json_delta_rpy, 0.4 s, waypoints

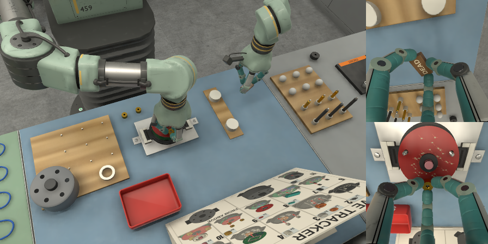R 524 70 61, 1 0 -100, 49 87 0, 13, tips 0 -14 146, 14 8 146, -11 7 146. L 454 357 80, 0 0 -100, -94 -35 -1, 27, tips 0 7 146, 26 -12 148, -26 -11 148. Base. Camera 845 -92 721, -44 27 -86, 40 91 8

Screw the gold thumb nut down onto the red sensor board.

{"right": {"position": {"x": -0.3, "y": -0.5, "z": 4.6}, "rotation": {"roll": 0.0, "pitch": 0.1, "yaw": 2.0}, "thumb": {"thumb_x": 0.0, "thumb_y": -1.1, "thumb_z": 0.1}, "index": {"index_x": 1.0, "index_y": 0.0, "index_z": 0.1}, "middle": {"middle_x": -1.1, "middle_y": 0.0, "middle_z": 0.1}}, "left": {"position": {"x": -0.1, "y": 0.1, "z": 0.1}, "grip": 0.08, "thumb": {"thumb_x": 0.0, "thumb_y": -2.2, "thumb_z": -1.1}, "index": {"index_x": -20.7, "index_y": 4.6, "index_z": -7.0}, "middle": {"middle_x": 21.9, "middle_y": 4.1, "middle_z": -8.0}}, "base": {"forward": 0.1, "left": 0.0, "turn_left": 0.0}}
